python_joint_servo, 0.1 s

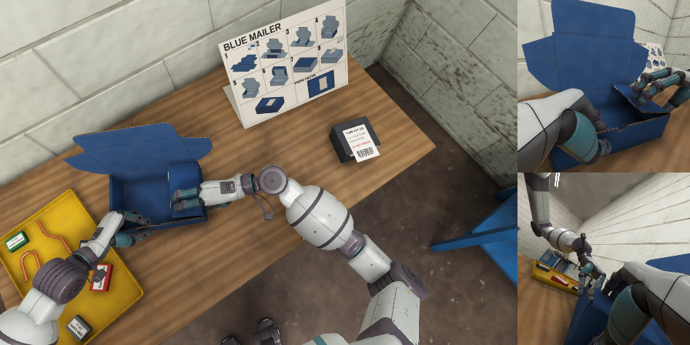R joints 28 37 -16 114 106 -51 -66, 561 -71 79, 19 68 -71, 19 68 71, 89, tips 21 1 154, 30 109 155, 6 111 154. L joints 45 56 -45 124 53 -39 45, 564 81 57, -9 -58 -81, -95 31 -11, 0, tips 21 -46 153, 29 -64 155, 5 -63 154. Torso joints 467. Base. Camera 286 -161 978, 30 -13 -94, -41 -91 0
right.servo_j([0.482, 0.640, -0.288, 1.991, 1.842, -0.889, -1.158])
right.gripper.move(0.089)
right.move_thumb(0.021, 0.001, 0.154)
right.move_index(0.030, 0.109, 0.155)
right.move_middle(0.006, 0.111, 0.154)
left.servo_j([0.791, 0.979, -0.784, 2.171, 0.926, -0.673, 0.787])
left.gripper.move(0.000)
left.move_thumb(0.021, -0.046, 0.153)
left.move_index(0.029, -0.064, 0.155)
left.move_middle(0.005, -0.063, 0.154)
torso.move(0.467)
base.move(0.000, 0.000, 0.000)

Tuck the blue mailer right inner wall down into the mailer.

right.servo_j([0.486, 0.646, -0.294, 1.992, 1.830, -0.887, -1.147])
right.gripper.move(0.082)
right.move_thumb(0.021, 0.005, 0.154)
right.move_index(0.030, 0.107, 0.155)
right.move_middle(0.006, 0.109, 0.154)
left.servo_j([0.789, 0.975, -0.789, 2.166, 0.924, -0.672, 0.783])
left.move_thumb(0.021, -0.073, 0.142)
left.move_index(0.029, -0.043, 0.145)
left.move_middle(0.006, -0.054, 0.149)
